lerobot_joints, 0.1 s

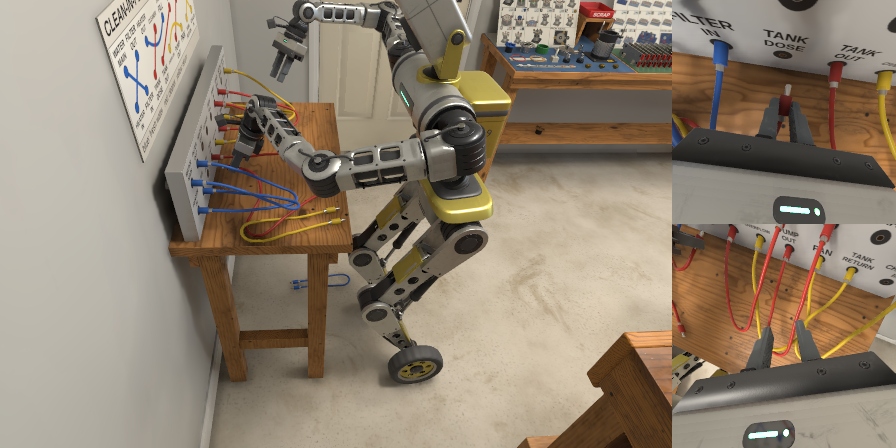R joints 71 97 -62 112 104 -67 -16, 407 -410 988, 45 26 -85, 50 -87 0, 31. L joints 72 -6 -76 65 44 -82 58, 552 -102 865, 45 -8 -89, -16 -99 0, 16. Torso joints 356. Base. Camera 442 920 1590, -14 -71 -69, -99 15 4
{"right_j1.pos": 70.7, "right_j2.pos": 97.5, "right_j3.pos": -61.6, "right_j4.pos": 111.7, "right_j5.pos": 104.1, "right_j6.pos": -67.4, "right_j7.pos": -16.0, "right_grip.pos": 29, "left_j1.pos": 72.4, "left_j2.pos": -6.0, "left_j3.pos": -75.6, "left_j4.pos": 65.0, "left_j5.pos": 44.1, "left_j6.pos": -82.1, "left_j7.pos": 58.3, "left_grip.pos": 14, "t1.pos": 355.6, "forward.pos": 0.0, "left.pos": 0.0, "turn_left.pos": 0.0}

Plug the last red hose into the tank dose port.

{"right_j1.pos": 70.7, "right_j2.pos": 97.5, "right_j3.pos": -61.5, "right_j4.pos": 111.7, "right_j5.pos": 104.1, "right_j6.pos": -67.4, "right_j7.pos": -16.0, "right_grip.pos": 29, "left_j1.pos": 71.8, "left_j2.pos": -7.2, "left_j3.pos": -75.8, "left_j4.pos": 60.4, "left_j5.pos": 42.4, "left_j6.pos": -81.1, "left_j7.pos": 60.7, "left_grip.pos": 0, "t1.pos": 355.5, "forward.pos": 0.1, "left.pos": 0.0, "turn_left.pos": 0.0}
